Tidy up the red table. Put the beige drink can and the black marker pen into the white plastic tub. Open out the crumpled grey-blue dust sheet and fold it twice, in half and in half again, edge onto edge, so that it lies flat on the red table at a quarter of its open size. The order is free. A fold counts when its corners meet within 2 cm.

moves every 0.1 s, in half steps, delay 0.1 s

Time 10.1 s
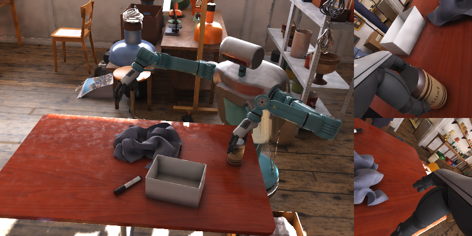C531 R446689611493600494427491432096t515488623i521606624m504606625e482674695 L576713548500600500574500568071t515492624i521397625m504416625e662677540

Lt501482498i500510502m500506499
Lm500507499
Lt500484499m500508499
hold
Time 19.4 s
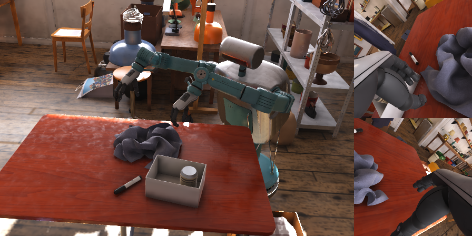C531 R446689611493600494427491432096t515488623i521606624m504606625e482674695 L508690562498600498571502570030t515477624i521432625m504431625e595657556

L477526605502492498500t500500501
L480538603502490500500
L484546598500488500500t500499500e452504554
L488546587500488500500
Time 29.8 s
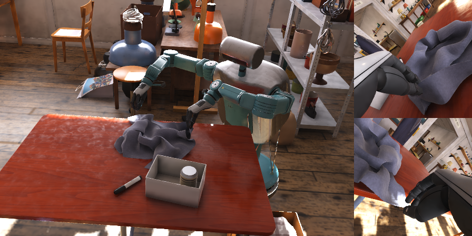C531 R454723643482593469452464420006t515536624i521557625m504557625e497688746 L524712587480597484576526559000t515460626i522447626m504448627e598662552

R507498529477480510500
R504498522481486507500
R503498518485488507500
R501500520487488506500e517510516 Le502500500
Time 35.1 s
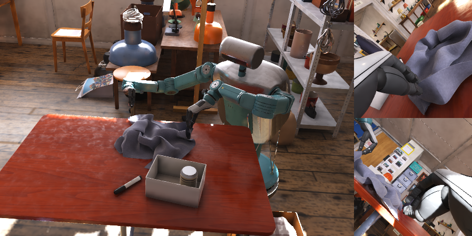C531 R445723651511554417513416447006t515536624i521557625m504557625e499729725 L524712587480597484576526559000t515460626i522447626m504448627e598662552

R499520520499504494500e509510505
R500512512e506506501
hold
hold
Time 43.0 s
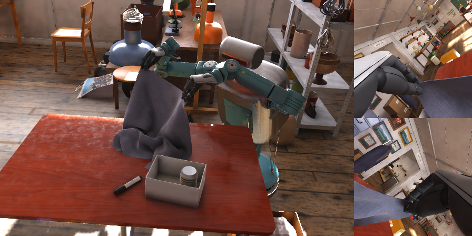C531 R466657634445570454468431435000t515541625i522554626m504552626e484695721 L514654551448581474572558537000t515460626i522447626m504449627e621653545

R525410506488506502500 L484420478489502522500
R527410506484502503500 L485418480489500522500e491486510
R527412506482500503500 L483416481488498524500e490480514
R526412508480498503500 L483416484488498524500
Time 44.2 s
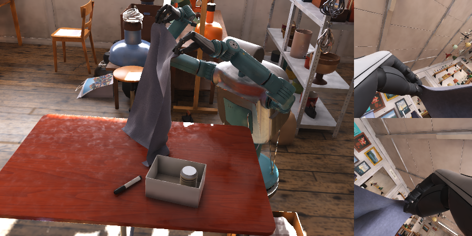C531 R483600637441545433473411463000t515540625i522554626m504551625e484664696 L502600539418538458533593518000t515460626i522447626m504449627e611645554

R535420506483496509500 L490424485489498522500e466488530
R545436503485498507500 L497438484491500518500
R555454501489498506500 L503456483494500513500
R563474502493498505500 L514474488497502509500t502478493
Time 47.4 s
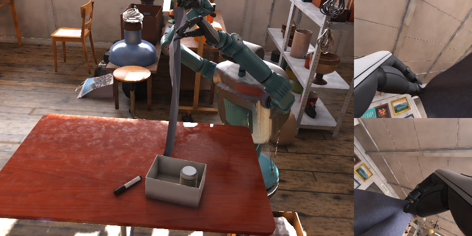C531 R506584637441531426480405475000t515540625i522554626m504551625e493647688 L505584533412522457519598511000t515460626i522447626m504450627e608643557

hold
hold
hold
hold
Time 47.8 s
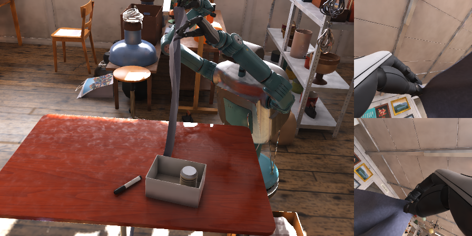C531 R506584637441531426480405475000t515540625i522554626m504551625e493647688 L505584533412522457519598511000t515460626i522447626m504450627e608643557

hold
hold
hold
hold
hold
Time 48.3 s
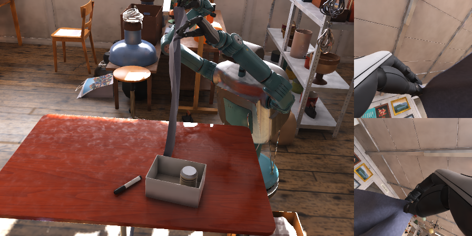C531 R506584637441531426480405475000t515540625i522554626m504551625e493647688 L505584533412522457519598511000t515460626i522447626m504450627e608643557

R481510509502508498500 L479508509499496496500
R460520517503514495500 L459518519499494494500
R440530516507518495500 L442530520
R435534509507518495500e482526525 L439536512500500498500
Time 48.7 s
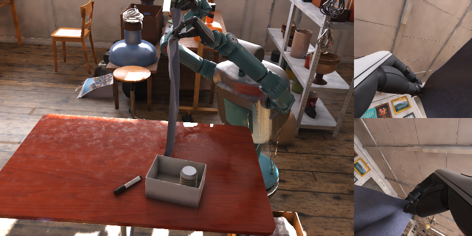C531 R501586639437534430477406475000t515540625i522554626m504551625e492648690 L499586536414524455521597511000t515460626i522447626m504450627e605643559

R432538503507518493500e482528527 L438540506500504500500
R430538503507516491500 L436540506500506500500
R431540501509516490500 L440542504500506500500
R433544499509514490500 L445544501500504498500
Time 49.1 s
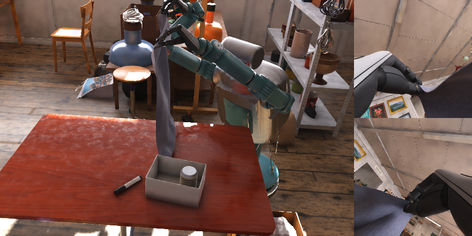C531 R486595641431541441468409474000t515540625i522554626m504551625e488654695 L486595537413524457522597511000t515460626i522447626m504449627e595647564

R435546500509514490500 L452548502500504498500
R437550500509512490500 L456550503502504498500
R441554499508510489500 L464554502504504497500
R443556501508510489500 L468556503501502496500
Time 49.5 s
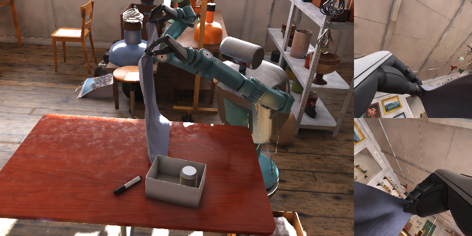C531 R472605641429550450459413471000t515540625i522554626m504551625e485661698 L476605538412526460524597511000t515460626i522447626m504449627e587652567

R443556501508510487500 L472556501501502496500e487522496
R445558499508508487500 L474556502503502493500
R445560501508508489500 L476558502503502493500
R448562502507508491500 L474560504503502493500
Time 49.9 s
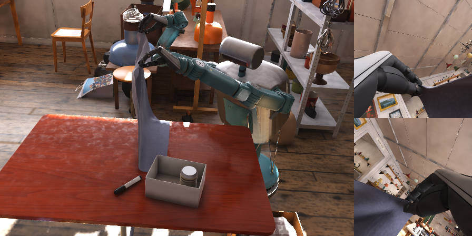C531 R460618642431559458450419469000t515540625i522554626m504551625e483669702 L470617538413530462528595512000t515460626i522447626m504449627e584657567

R449562500505508491500 L476560502503502493500
R449562500505506491500e496536527 L478558504503502491500
R451564500505506491500e499534529 L480558503503502491500
R454566501505506491500 L480560503505502491500
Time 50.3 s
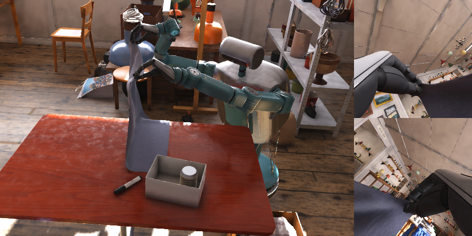C531 R450631642433565464443424469000t515540625i522554626m504551625e482677706 L465630539414536464533593514000t515460626i522447626m504449627e582663566

R454566501503506493500 L480560501505502491500
R453566500503504493500 L480560503505502491500
R453566500503504493500 L481558505503502491500
R454564501503506493500 L482558503503502491500
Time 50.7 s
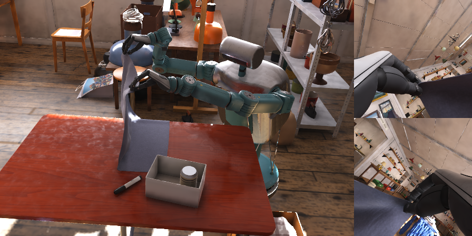C531 R440646642435569468438428469000t515540625i522554626m504551625e482685712 L461643540416542466539591516000t515460626i522447626m504449627e580668566

R460556501503506493500 L484552503503502491500
R468544501503504495500 L488540502503500493500
R482524501 L494522501501500496500
hold
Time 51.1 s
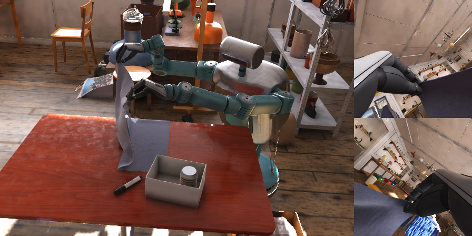C531 R432657643437572472434431470000t515540625i522554626m504551625e482690715 L458653541418547468544588517000t515460626i522447626m504449627e578672567

R500500500 L500500500
hold
hold
hold
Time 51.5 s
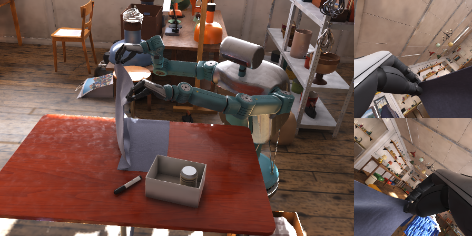C531 R432657643437572472434431470000t515540625i522554626m504551625e483691715 L458654541418547468544588517000t514460626i522447626m504449627e578672568

hold
hold
hold
hold
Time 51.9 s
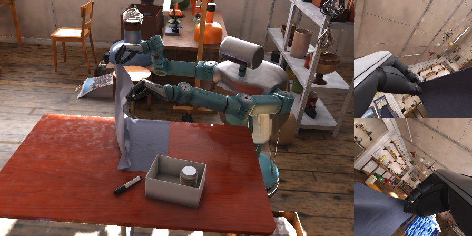C531 R432657643437572472434431470000t515540625i522554626m504551625e483691715 L458653541418547468544588517000t514460626i522447626m504449627e578672568

hold
hold
hold
hold
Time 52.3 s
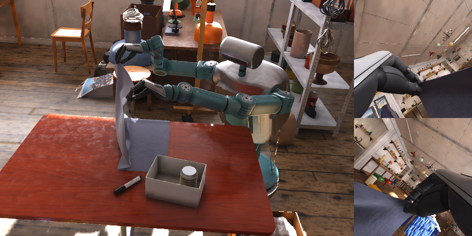C531 R432657643437572472434431470000t515540625i522554626m504551625e483691715 L458653541418547468544588517000t514460626i522447626m504449627e578672568

hold
hold
hold
R518516499501502496500 L504520499502500498500
R536534496505504491500 L508540499503498493500e518510477
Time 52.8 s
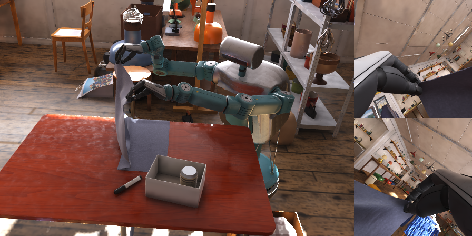C531 R432657643437573472434431470000t515540625i522554626m504551625e483691715 L458654541418547468544588517000t514460626i522447626m504449627e578672568

R548548494506504487500 L512556496504498489500e520514470
R554552495506504485500i499493497e501504504 L513560496504498487500e520518470
R556554495506504485500 L515566495506498487500e520522472
R558554495506506485500t500510496i499492497 L515564495506498487500
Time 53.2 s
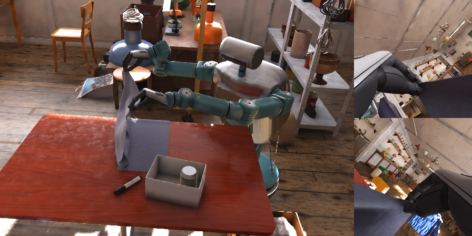C531 R443668642443579476427438470000t515541625i522554626m504552626e483693716 L461666540422554468550584520000t515460626i522447626m504449627e581675562

R558556493507508483500t500508498i499493498 L518562497506498487500
R556556493507508483500t500510497i499492497 L520564497506498485500
R556556493507510483500t501511496i499491497m500496498 L526560496508498485500
R558554495507512481500t501510496i499492497e495498472 L528558497507498483500
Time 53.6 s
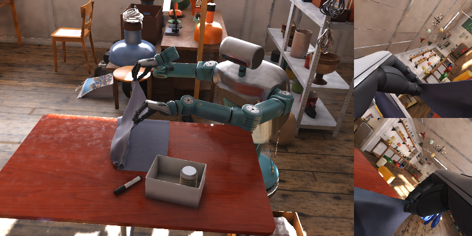C531 R455680641452586483419449472000t515541625i521555626m504552626e482694713 L465680539429563469558578525000t515460626i522447626m504449627e585680557

R557554491507512481500t501511496i499491497e496466488 L532556495507498483500
R555554491505512481500t501513496i499490496m501496498e499432508 L534556495509496482500
R554556495505514479500t501514495i499489496e502420512 L534554497509496482500
R554556497504516477500t501515495i499488496m501495498e504426497 L532554497507496483500
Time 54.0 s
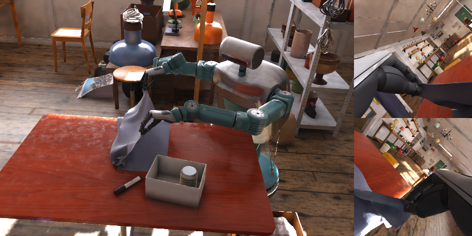C531 R467692639462592490411461477000t515541625i521555626m504551625e482688711 L472692538438573472566568531000t515460626i522447626m504449627e590682552

R550556496505514479500t501516495e504442487 L532554497507496483500
R546554495503512481500e503460481 L532550497509496482500
R542552497503512481500e502474477 L532546499509498482500e518496487
R540550498503512481500t501514495i498488496e500480476 L532544499508498485500e518498489
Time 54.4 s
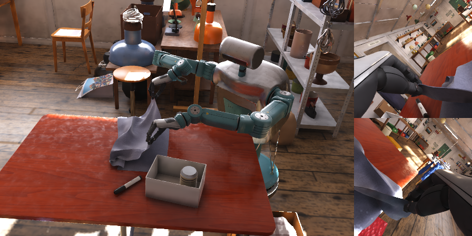C531 R478703639475597496404475486000t516542625i522555627m504551626e482676709 L480703538448582475573557536000t515459626i522447626m504448627e595683549

R538548496501510484500t500510497i499491497m500497499e502480477 L530542499506498487500e516502489
R534546497502510486500t500508497e503478479 L528540499506498487500
R532546497502510486500e502484477 L528540499508496487500
R532546497502510486500t500509497e502490475 L528540499508496487500
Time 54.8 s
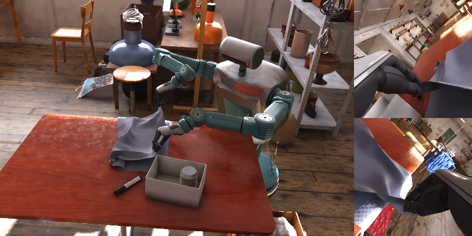C531 R486714638486599499401486494000t516541625i522555627m504551626e483672704 L486712538457588478578548540000t515459626i522447626m504448627e598684546

R534546497500510486500e503482479 L529540501508498487500
R534546497500510486500e504480477 L528540499508498487500
R530544497500510486500t500510497m500496498e505482479 L526538500506498487500
R524536498500508488500e505486481 L522532500504498489500
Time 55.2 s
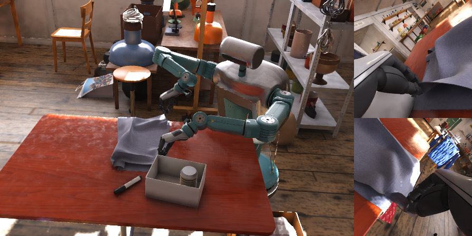C531 R494724637496600500400496501000t516541625i522554627m504551626e483668699 L493721538466592482581538544000t515459626i522447626m504448627e601685545

R514520500e502494489 L514518500503498493500
R506508499e501496496
hold
hold
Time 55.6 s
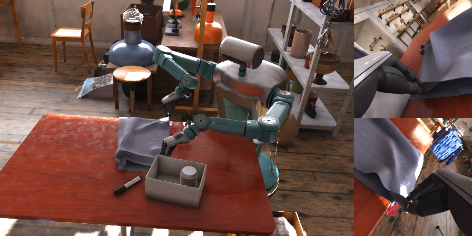C531 R496728637500600500400500504000t516541625i522554627m504551626e484666697 L495724538470594483582534545000t515459626i522447626m504448627e603686544

hold
hold
hold
hold
R500502500 L499504496501506496500
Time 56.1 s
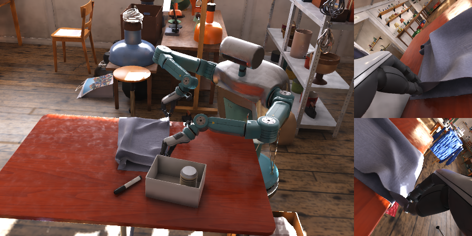C531 R496728637500600500400500504000t516541625i522554627m504551626e484666697 L495724538470594483582534545000t515459626i522447626m504448627e602686544

R500504500e504490497 L499508492503512493500
R500508498e504486497 L500512488505520493500
R500508498e503492495 L500514486505522491500
R500508498e501498496 L500512488503520491500
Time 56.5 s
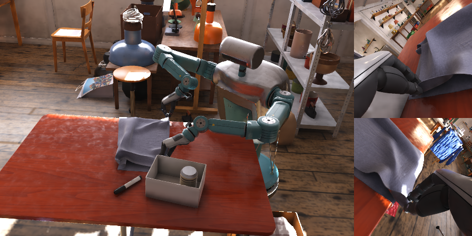C531 R496729637500600500400500504000t516541625i522554627m504551626e484665696 L495726537472595488587530539000t514459626i522447626m504448627e603686544

L499510492503514493500
R500504500 L499506494502508498500
hold
hold
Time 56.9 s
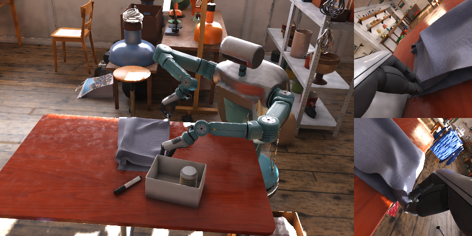C531 R496730637500600500400500504000t516541625i522554627m504551626e484665696 L495727535475597492592526529000t514459626i522446626m504449626e602685544

hold
hold
hold
hold
hold
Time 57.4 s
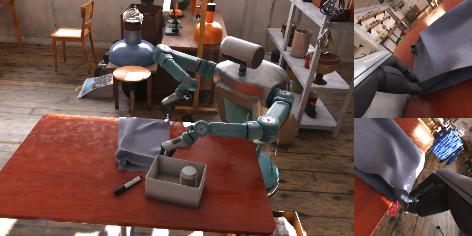C531 R496730637500600500400500504000t516541625i522554627m504551626e484665696 L495727535475597492592526529000t514459626i522446626m504449626e602685544

hold
hold
L500506498495500497500
L497506494487500492500
L494504491480500489500
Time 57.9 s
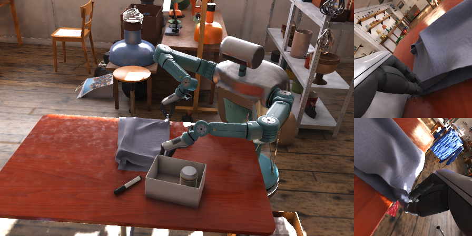C531 R496730637500600500400500504000t516541625i522554627m504551626e484665696 L495727535476597491592526529000t514459626i522447626m504449626e602685544

L494504489474500488500
L496504488471500486500
L494502489472500488500
L496502490478500491500
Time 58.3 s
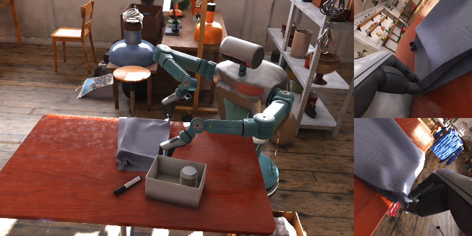C531 R496730637500600500400500504000t516541625i522554627m504551626e484665696 L494728532484595474594523524000t514459626i522447626m504449627e598683547

L497502492485500494500
L499502496491500495500
hold
L498500500
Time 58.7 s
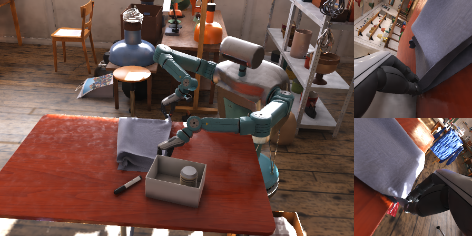C531 R496730637500600500400500504000t516541625i522554627m504551626e484665696 L494728530489592463595521522000t514459626i522447626m504449627e595682549

hold
hold
hold
hold
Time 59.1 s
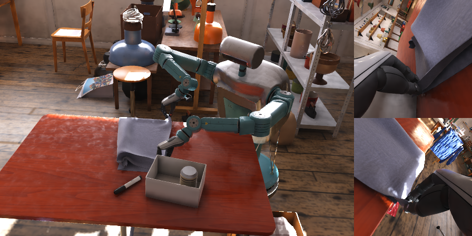C531 R496730637500600500400500504000t516541625i522554627m504551626e484665696 L494728530489592462596520521000t514459626i522447626m504449627e595682549

hold
hold
R499500496t500504499i499497499m500502500 Lt502486496i499506498m500502498
R499500494t499484502i500516502m500520502 Lt501510501i500485502m500482502
Rt499465500i499529501m500537500 Lt501530501i500465501m500465501
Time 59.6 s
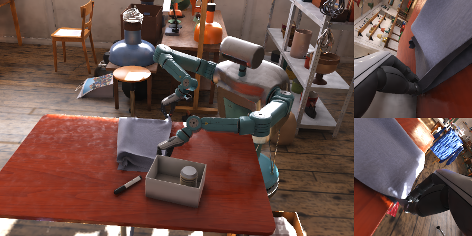C531 R496730637500600500400500504000t516540625i522555627m504552627e484665696 L494728530489592463596520521000t514459626i522447626m504449627e595682549

Rt500461499i499532499m501537498 Lt502537499i499462499m501465499
Ri499525497 Lt500533497i499473497
Ri500515497 Lt500519497m500484497
Lt500513498m500492499
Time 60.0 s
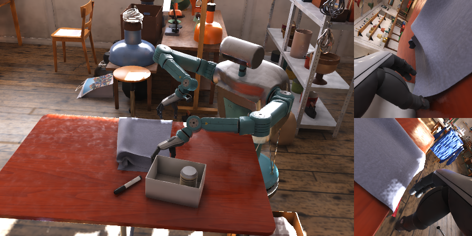C531 R496730636500600500400500504070t515504626i521587627m504591626e484665695 L494728530489592463596520521065t515491626i521410626m504413626e595682549

R500496500 L500498500500500502500t501508498m500496500
R500480502 L503482504503500504500t501506498
R501462504 L503462508505502505500t501502499m500501500
R499448504500498500500 L502448512508502509500t500498501e515472493
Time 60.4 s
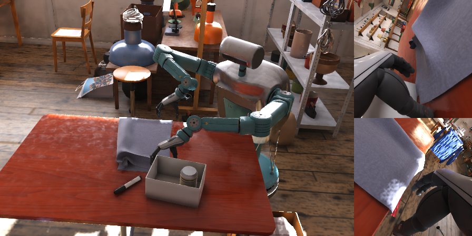C531 R496728636500600500400500504080t515499625i521595625m504594625e484664696 L494727530488592463595521522083t515504623i521406625m504405626e596682548

R496444501500494500500 L505446515510502509500t500496501e517474491
R488452498498482498500 L511450531510502511500e522480488
R481464495495470497500 L518458546512500512500e528484485
R477476496495462497500 L522466559512500512500
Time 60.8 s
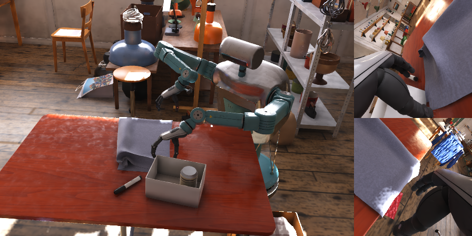C531 R495718637500600499400500498080t515499625i521595625m504594625e486660701 L495716535481593469594526522080t515501624i521406625m504406625e599677546

R475488494495460497500e501518557 L527478567512500512500
R474492492495460497500e501520557 L528482570510500513500
R475492494495460497500e503522554 L528480572510500513500
R475492494495460495500 L526484571510500513500
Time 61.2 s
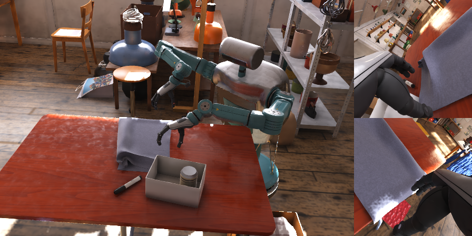C531 R490714635504600497405502470080t515499625i521595625m504594625e486664713 L500710548472593477591533524080t515500624i521406625m504406625e606675543

R474492492495460495500 L526486571510500513500
R474492492497460494500 L523492569508500511500
R473492494497460494500 L519494570506500511500e498500502
R475492494497458494500 L518496570504500510500
